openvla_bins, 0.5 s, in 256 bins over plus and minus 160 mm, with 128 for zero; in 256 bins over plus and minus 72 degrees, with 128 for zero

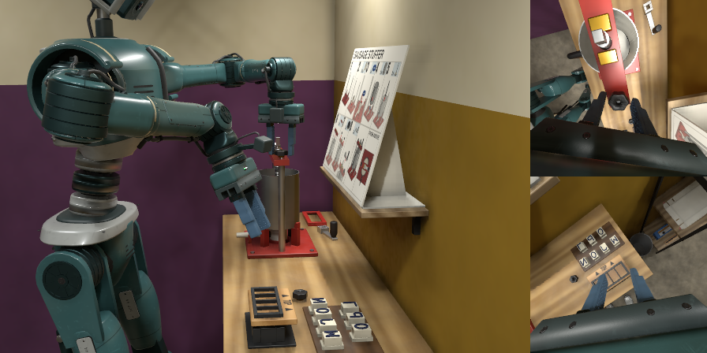R -12 91 1063, 41 91 5, -32 19 -93, 40. L 42 -68 1530, 1 98 20, 93 6 -35, 43. Base. Camera 1326, -1 -98 -20

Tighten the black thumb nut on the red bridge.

128 128 128 128 128 128 94 128 128 128 127 70 116 100 128 128 128
